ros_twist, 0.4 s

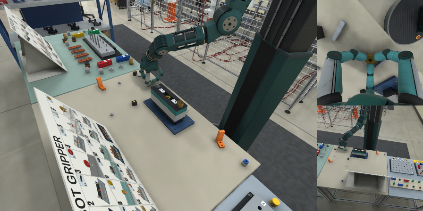R 454 -99 5, 0 0 -100, -65 76 0, 21, tips 0 -18 135, 16 9 135, -16 9 135. Base. Camera 539 657 551, -13 -72 -68, -99 14 4

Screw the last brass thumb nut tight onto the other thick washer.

twist: {linear: {x: 0.000, y: 0.000, z: 0.018}, angular: {x: 0.00, y: 0.00, z: 0.00}}
gripper: {position: 0.006}
thumb: {thumb_x: 0.000, thumb_y: 0.000, thumb_z: 0.000}
index: {index_x: 0.002, index_y: 0.001, index_z: 0.001}
middle: {middle_x: 0.000, middle_y: 0.001, middle_z: 0.001}
cmd_vel: {linear: {x: 0.000, y: 0.000}, angular: {z: 0.000}}
